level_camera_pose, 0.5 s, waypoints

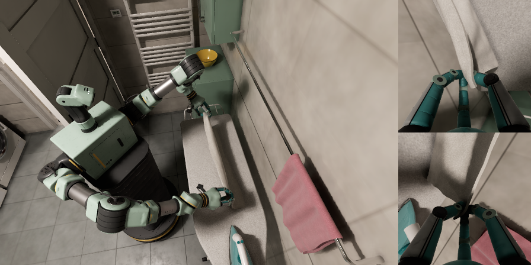R 101 945 329, 77 56 30, 57 -82 9, 0, tips 0 -6 148, 0 9 146, -9 4 148. L 16 945 837, 59 74 -34, -81 58 -14, 0, tips 0 8 147, 5 -7 147, -6 -6 148. Camera 2005, -4 80 60, 100 4 0
R525736332577556530557418509000t500500500i500500500m500500500 L504736459559574466419558486000t500500500i500500500m500500500

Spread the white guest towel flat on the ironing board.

R514750330573561529561422511039t500529480i474477473m535480468 L492749457556573461418556487040t500471480i469522470m534522468
